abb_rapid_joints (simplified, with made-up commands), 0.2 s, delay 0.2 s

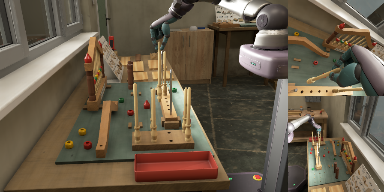R joints 68 72 103 124 72 -84 -98, 493 -45 333, 5 -1 -100, 92 -38 5, 1, tips 16 34 124, 16 55 126, 6 45 63, -10 43 56, -22 41 51. Torso joints 730. Base. Camera 583 987 510, -2 -94 -35, -100 3 -3
MoveAbsJ [68.0,72.4,102.9,123.9,72.3,-83.9,-97.7], v10, fine, tool0;
g_MoveTo 0.7;
Set_thumb [15.7,34.5,124.3];
Set_index [16.1,55.2,125.6];
Set_middle [6.3,45.1,62.7];
Set_ring [-10.2,42.6,55.8];
Set_little [-21.8,41.5,51.0];
Set_torso [730.4];
Set_base [0.0,0.0,0.0];

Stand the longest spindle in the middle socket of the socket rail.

MoveAbsJ [83.7,74.5,103.3,126.3,70.7,-84.4,-98.7], v400, fine, tool0;
g_MoveTo 0.5;
Set_thumb [17.9,48.2,120.2];
Set_index [18.1,42.4,120.7];
Set_middle [6.3,45.1,62.4];
Set_ring [-10.6,42.1,56.2];
Set_little [-21.1,40.8,51.2];
